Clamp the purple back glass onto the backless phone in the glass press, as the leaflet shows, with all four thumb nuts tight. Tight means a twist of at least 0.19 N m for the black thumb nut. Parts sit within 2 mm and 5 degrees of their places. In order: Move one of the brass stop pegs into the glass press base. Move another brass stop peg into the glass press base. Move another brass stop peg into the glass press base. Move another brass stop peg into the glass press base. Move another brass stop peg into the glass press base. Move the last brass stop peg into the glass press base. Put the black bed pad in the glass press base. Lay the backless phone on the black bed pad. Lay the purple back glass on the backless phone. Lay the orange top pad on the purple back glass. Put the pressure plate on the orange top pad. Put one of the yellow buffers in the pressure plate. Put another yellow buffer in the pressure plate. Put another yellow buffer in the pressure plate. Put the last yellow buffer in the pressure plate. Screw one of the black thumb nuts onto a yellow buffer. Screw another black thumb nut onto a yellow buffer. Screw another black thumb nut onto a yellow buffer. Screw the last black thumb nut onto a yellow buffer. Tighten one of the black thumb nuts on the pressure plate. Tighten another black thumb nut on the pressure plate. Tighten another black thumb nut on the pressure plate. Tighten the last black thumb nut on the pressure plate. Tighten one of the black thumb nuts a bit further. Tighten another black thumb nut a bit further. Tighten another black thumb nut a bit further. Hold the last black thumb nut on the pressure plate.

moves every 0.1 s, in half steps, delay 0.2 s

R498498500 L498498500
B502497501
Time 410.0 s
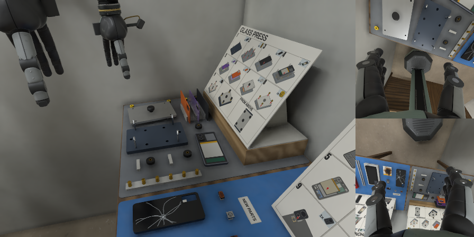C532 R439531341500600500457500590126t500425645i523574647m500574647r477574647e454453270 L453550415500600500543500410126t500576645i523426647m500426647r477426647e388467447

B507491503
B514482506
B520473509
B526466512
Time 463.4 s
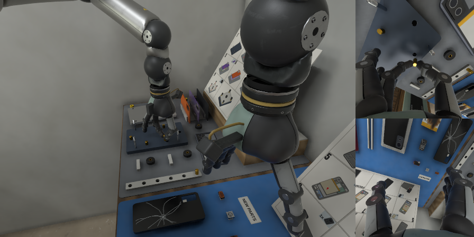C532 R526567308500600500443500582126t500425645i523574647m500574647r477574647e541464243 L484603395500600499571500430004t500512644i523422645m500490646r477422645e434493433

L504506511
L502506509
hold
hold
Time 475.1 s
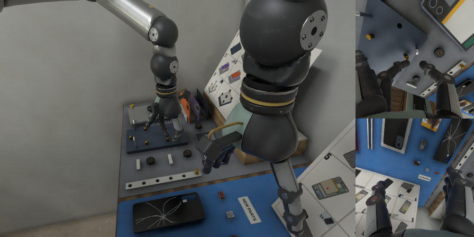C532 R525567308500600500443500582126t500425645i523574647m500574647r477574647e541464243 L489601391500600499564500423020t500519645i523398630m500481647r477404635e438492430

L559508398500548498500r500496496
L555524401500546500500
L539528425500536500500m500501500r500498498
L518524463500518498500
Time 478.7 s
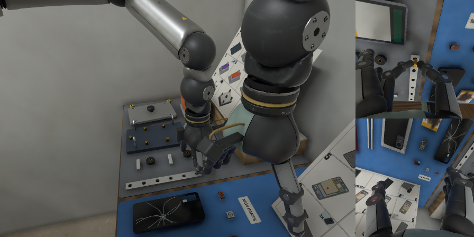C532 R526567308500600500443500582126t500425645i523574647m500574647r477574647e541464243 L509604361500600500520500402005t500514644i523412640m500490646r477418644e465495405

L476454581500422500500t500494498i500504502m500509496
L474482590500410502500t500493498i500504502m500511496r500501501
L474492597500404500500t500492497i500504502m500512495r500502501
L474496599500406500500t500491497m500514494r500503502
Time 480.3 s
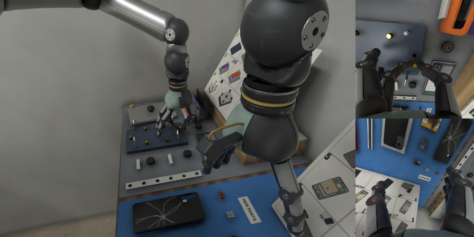C532 R525567308500600500443500582126t500425645i523574647m500574647r477574647e541464243 L498604408500600500598500518005t500513644i523421644m500490646r477420644e437498431

L495500505
L492500508
L492500508
L494500509
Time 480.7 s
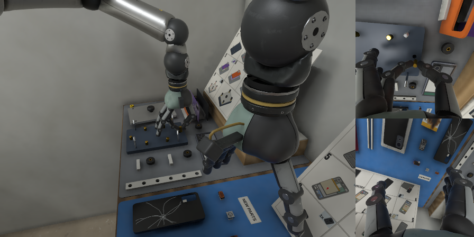C532 R526567308500600500443500582126t500425645i523574647m500574647r477574647e541464243 L497604408500600500598500518005t500513644i523419644m500490646r477419644e436498431

L496500507
L497500505
L498502502
L498504500
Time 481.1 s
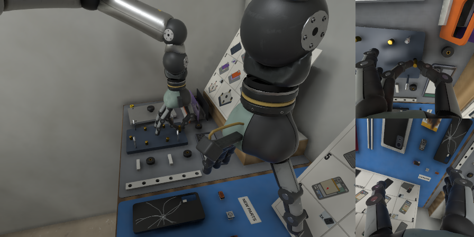C532 R525567308500600500443500582126t500425645i523574647m500574647r477574647e541464243 L497604410500600500598500518005t500513644i523419644m500490646r477419644e435498432

L498504500
L498502500
L498502500
L498504500
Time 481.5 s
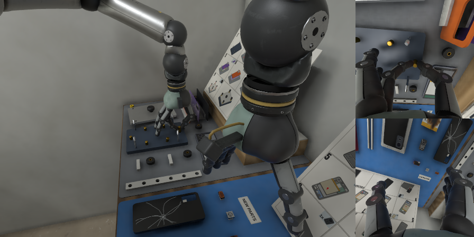C532 R526567308500600500443500582126t500425645i523574647m500574647r477574647e541464243 L497605410500600500598500518005t500513644i523419644m500490646r477419644e435498432

L498506500
L498498500t500494498m500510496
Li500501500m500511495r500501500
Li500502501r500502501
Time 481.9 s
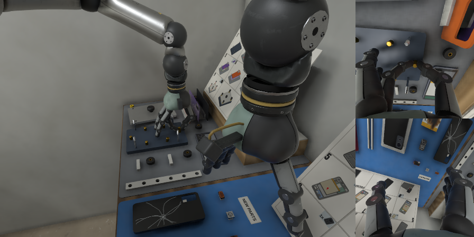C532 R525567308500600500443500582126t500425645i523574647m500574647r477574647e541464243 L496606410500600500598500518005t500513644i523419644m500490646r477419644e435499432

Lr500503501
Li500502501
hold
Lt500495499m500508497
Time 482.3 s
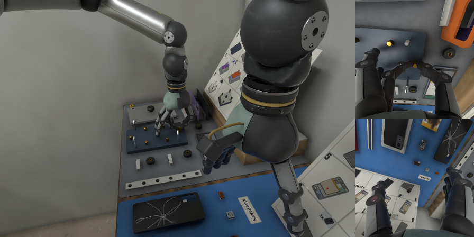C532 R525567308500600500443500582126t500425645i523574647m500574647r477574647e541464243 L496606410500600500598500518005t500513644i523421645m500491646r477421644e435499432

L498500500i500499499r500498499
L498502500i500498499r500497499
L498504500i500497499
L498504500
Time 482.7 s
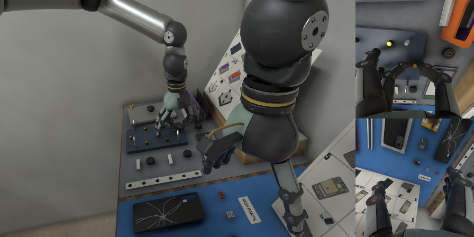C532 R525567308500600500443500582126t500425645i523574647m500574647r477574647e541464243 L497606410500600500598500518005t500513645i523421645m500490646r477421644e435499432

hold
Lt500495498i500499499r500499499
hold
hold
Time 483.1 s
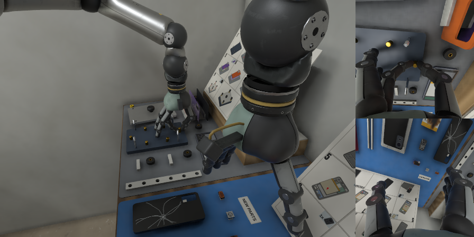C532 R526567308500600500443500582126t500425645i523574647m500574647r477574647e541464243 L497607411500600500598500518005t500513645i523419644m500490646r477419644e435499431

hold
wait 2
L498498502
hold
hold
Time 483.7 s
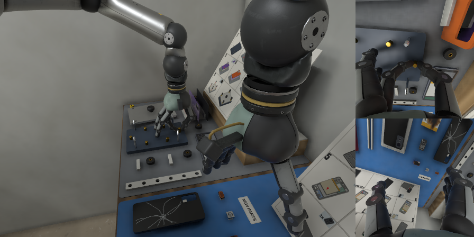C532 R526567308500600500443500582126t500425645i523574647m500574647r477574647e541464243 L497607410500600500598500518005t500513645i523418643m500490647r477418643e435499431

Lt500496498m500507497
Lt500498499m500503499
Lt500501500m500499500
hold
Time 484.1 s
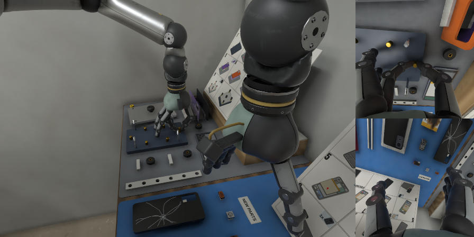C532 R526567308500600500443500582126t500425645i523574647m500574647r477574647e541464243 L497607411500600500598500518005t500513645i523418643m500490647r477418643e435499432

Lt500501500m500499500
Lt500501500
Lt500503500m500498500
Lt500506500i500495497m500494500r500495498
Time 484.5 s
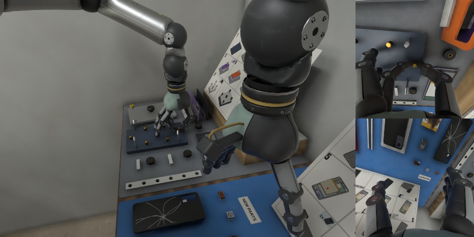C532 R526567308500600500443500582126t500425645i523574647m500574647r477574647e541464243 L496607411500600500598500518008t500514645i523418643m500489647r477418643e435499432

Lt500505500i500489493r500489494
Lt500503500i500487492r500487492
Li500489493r500487491
Li500492494r500489492
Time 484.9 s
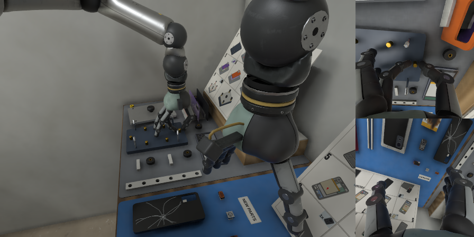C532 R525567308500600500443500582126t500425645i523574647m500574647r477574647e541464243 L496607411500600500598500518016t500518645i523414641m500484647r477414641e435499432

Li500493495r500492494
Li500494495
hold
L496496499i500498498r500499499
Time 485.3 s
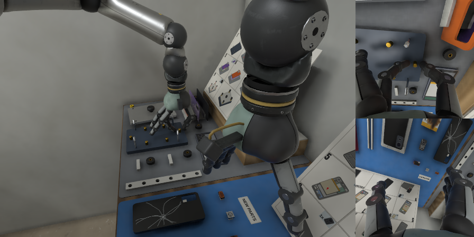C532 R526567308500600500443500582126t500425645i523574647m500574647r477574647e541464243 L496607411500600500598500518019t500519645i523402633m500482647r477399631e435499432

L496490499
L497472497500502500500t500504500m500496500
L495456493500508500500t500505500m500495500
L491442486500524500500
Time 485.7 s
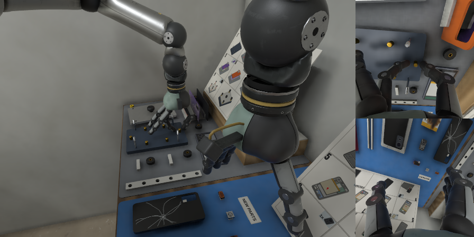C532 R526567308500600500443500582126t500425645i523574647m500574647r477574647e541464243 L496606411500600500598500518019t500519645i523398629m500482647r477398630e435499432

L484436480500542502500
L479454473500558502500
L475482466500572500500
L471498463500578500500
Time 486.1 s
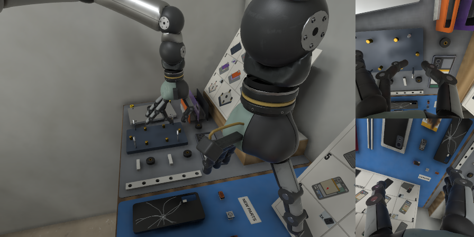C532 R526567308500600500443500582126t500425645i523574647m500574647r477574647e541464243 L495596409500600500600500505027t500523645i523398629m500478647r477399630e433492433

L471500463500578500500e502484498
L474522468500572500500
L480548471500562500500
L484552480500540502500
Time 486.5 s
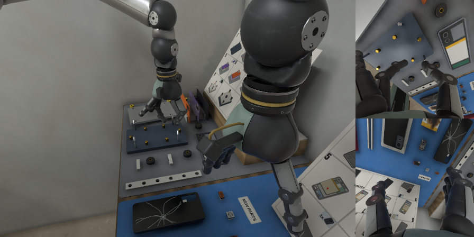C532 R526567308500600500443500582126t500425645i523574647m500574647r477574647e541464243 L489593401500600500584500446029t500524645i523398629m500477647r477399630e432488433

L491534494
L496516499500502500500
hold
hold
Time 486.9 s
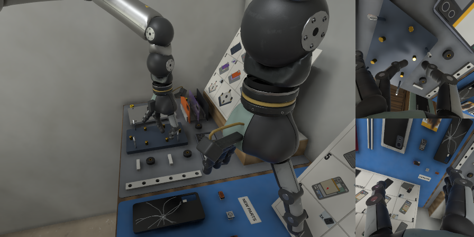C532 R526567308500600500443500582126t500425645i523574647m500574647r477574647e541464243 L486602397499600500564501423029t500524645i523398629m500477647r477399630e434492432

hold
L500492500
L502486500
L503472505500498498500
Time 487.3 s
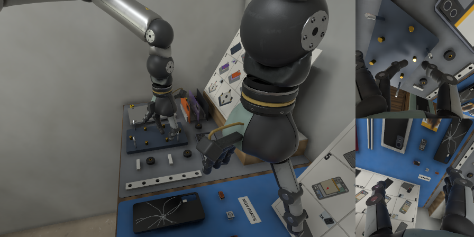C532 R525567308500600500443500582126t500425645i523574647m500574647r477574647e541464243 L486603397499600500564501423029t500524645i523398629m500477647r477399630e434492432

L506458511500494498500
L513432523500486500500
L520412537500478500500
L526402547500472500500
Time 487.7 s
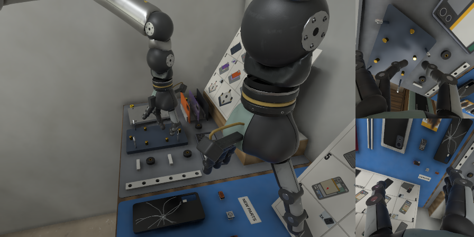C532 R526567308500600500443500582126t500425645i523574647m500574647r477574647e541464243 L487598398500600500565500424029t500524645i523398629m500477647r477399630e433489433

L528402549500472502500e493434492
L531400552500472500500e502426484
L535408555500470500500e507430479
L543436565500462500500e520450476
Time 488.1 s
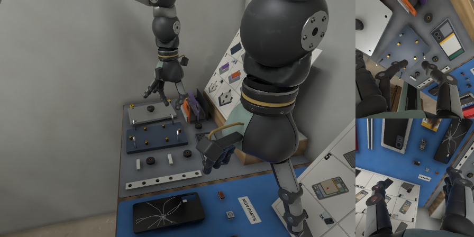C532 R525567308500600500443500582126t500425645i523574647m500574647r477574647e541464243 L492580406500600500577500436029t500524645i523398629m500477647r477399630e430478433

L552466579500454500500
L560488589500450500500
L563498596500446500500
L559502593502448500500
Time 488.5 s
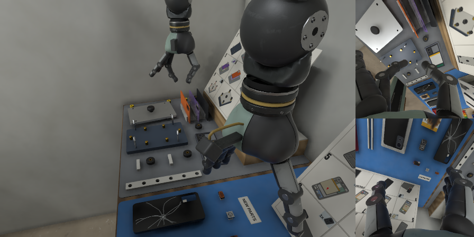C532 R525567308500600500443500582126t500425645i523574647m500574647r477574647e541464243 L501563419500600500591500459029t500524645i523398629m500477647r477399630e432467429

L556502590502448498500e583522447
L547498574502456498500e581522440
L537494555502468498500
L522498531502482498500
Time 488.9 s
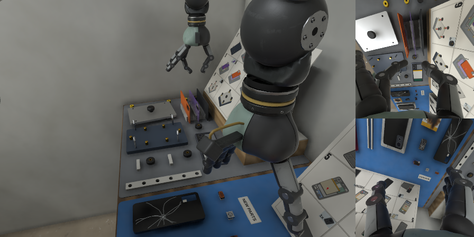C532 R526567308500600500443500582126t500425645i523574647m500574647r477574647e541464243 L516563443499600499600501503029t500524645i523398629m500477647r477399630e447472421

L506498510502494498500
hold
hold
hold
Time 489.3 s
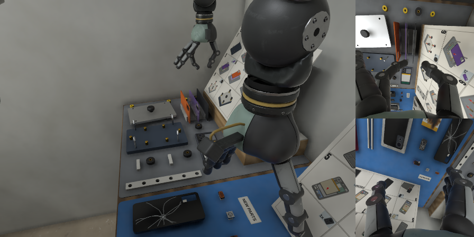C532 R526567308500600500443500582126t500425645i523574647m500574647r477574647e541464243 L522563450500600500598500518029t500524645i523398629m500477647r477399630e457477413

hold
L495500497
hold
hold
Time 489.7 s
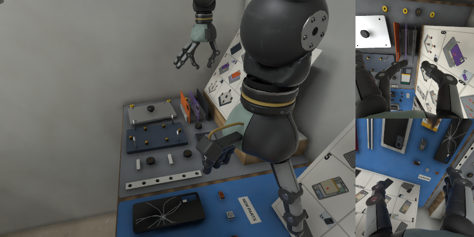C532 R525567308500600500443500582126t500425645i523574647m500574647r477574647e541464243 L522562451500600500598500518029t500524645i523398629m500477647r477399630e457477413

hold
Lt500506502i500502502m500494501r500501501
Lt500519505i500510508m500480504r500509507
Lt500537504i500520514m500462503r500520513
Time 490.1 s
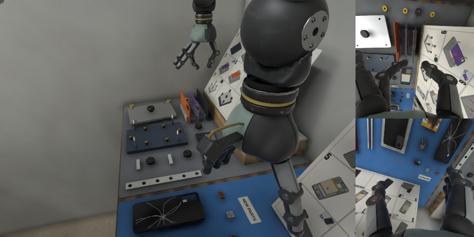C532 R525567308500600500443500582126t500425645i523574647m500574647r477574647e541464243 L522563450500600500598500518029t500524645i523398629m500477647r477399630e456476413

Lt500544499i500525515m500458499r500520513
Li500520511r500519510
Lm500481496
Lt500512496r500507503
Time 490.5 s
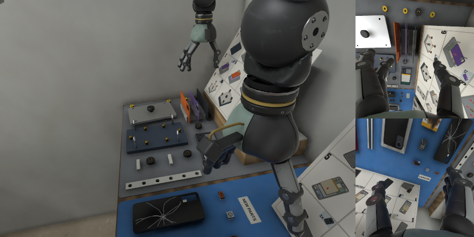C532 R526567308500600500443500582126t500425645i523574647m500574647r477574647e541464243 L522563450500600500598500518101t500559650i523418643m500440650r477416643e456476413

Lr500503501
Lm500498499
Lt500501499i500502500m500500499r500502500
L497504497t500496500i500505500m500504500r500505500
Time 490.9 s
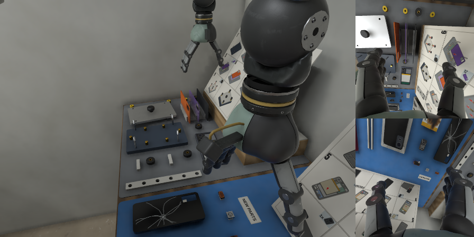C532 R526567308500600500443500582126t500425645i523574647m500574647r477574647e541464243 L522563450500600500598500518126t500573646i523425646m500427647r477425646e456476413

L497510495t500492500i500508500m500507500r500508500
L495518495t500490500i500510500m500510500r500510500
L493524496t500490500i500511500m500511500r500510500
L492530498t500492500i500511500m500511500r500511500
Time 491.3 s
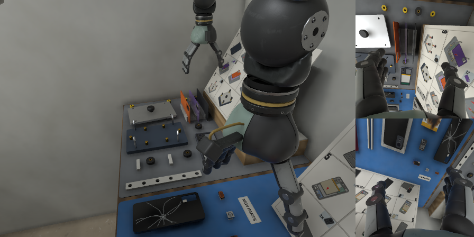C532 R526567308500600500443500582126t500425645i523574647m500574647r477574647e541464243 L522564450500600500598500518122t500571645i523430647m500430647r477431647e456477413

L495530497t500493500i500511500m500510500r500511500
L497530495t500494500i500511500m500511500r500511500
L497530495t500494500i500511500m500511500r500511500
L495530497t500494500i500511500m500511500r500511500
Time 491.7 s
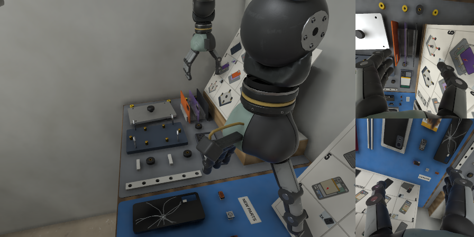C532 R526567308500600500443500582126t500425645i523574647m500574647r477574647e541464243 L522571450500600500598500518097t500560646i523445647m500445647r477445647e456480415

L496528499t500493499i500511500m500511500r500511500
L496528499t500492499i500512500m500511500r500512500
L495530497t500491500i500512500m500511500r500512500
L497528497t500490500i500512500m500512500r500512500
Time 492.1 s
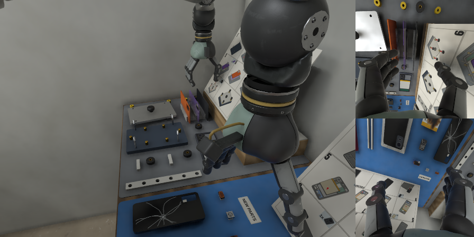C532 R526567308500600500443500582126t500425645i523574647m500574647r477574647e541464243 L521578450500600500598500518078t500553645i523458647m500457647r477458647e456484415

L497530497t500490500i500512500m500512500r500512500
L497528497t500490500i500512500m500512500r500512500
L496522499t500490500i500512500m500512500r500512500
L496516499t500489500i500512500m500512500r500512500
